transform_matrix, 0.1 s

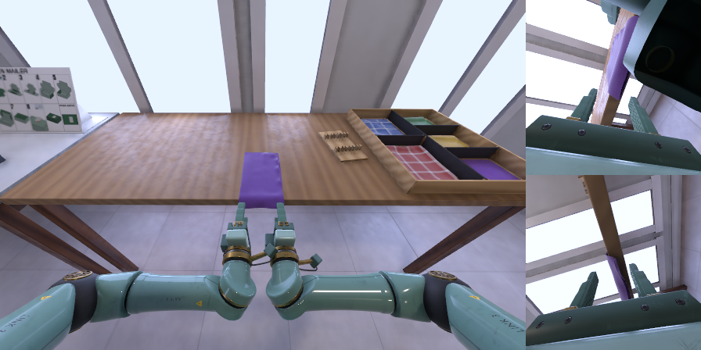R 539 -49 -1, 100 1 -9, -9 5 -99, 56. L 538 60 2, 100 0 -9, -9 -6 -99, 56. Base. Head 0 42. Camera 220 0 447, 74 0 -67, 0 -100 0
right matrix: 0.011 -0.091 0.996 0.539 -0.999 0.048 0.015 -0.049 -0.049 -0.995 -0.090 -0.001; gripper: 0.056
left matrix: 0.007 -0.091 0.996 0.538 -0.998 -0.056 0.002 0.060 0.056 -0.994 -0.091 0.002; gripper: 0.056
base: 0.000 0.000 0.000
head: 0.000 0.732

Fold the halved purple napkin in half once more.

right matrix: 0.011 -0.104 0.994 0.539 -0.999 0.047 0.016 -0.049 -0.048 -0.993 -0.104 -0.006
left matrix: 0.007 -0.103 0.995 0.538 -0.998 -0.057 0.001 0.060 0.057 -0.993 -0.104 -0.005
head: 0.002 0.733
